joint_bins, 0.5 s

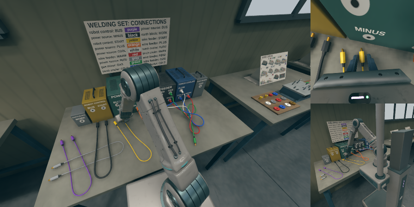R joints -19 36 1 114 24 -1 -24, 596 200 17, 47 18 -86, 35 -94 0, 29. Torso joints 513. Base. Camera 4 126 680, 71 -21 -67, -29 -96 0

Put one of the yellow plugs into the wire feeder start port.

128 128 128 128 128 128 128 0 128 128 128 128
